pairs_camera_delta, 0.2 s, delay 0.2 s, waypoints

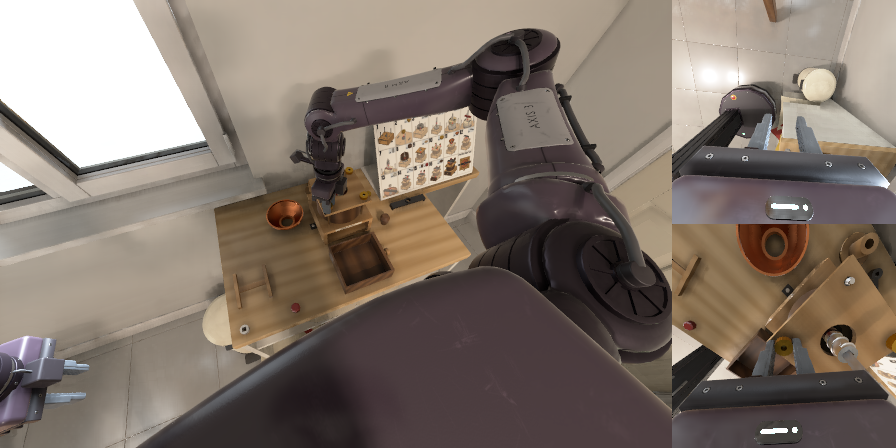R -20 -54 697, -1 56 83, 35 -78 52, 25. L -453 278 424, -1 55 83, -39 -77 51, 35. Base. Head -33 56. Camera 720, 0 -56 -83

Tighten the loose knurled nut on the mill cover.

R: position x=+0 y=-1 z=+0 rotation rx=-0.3 ry=+27.4 rz=+40.7 grip=-14 | L: position x=+0 y=+0 z=+0 | base forward=+0 left=+0 turn_left=+0.0 | head pan=+0.5 tilt=+0.0
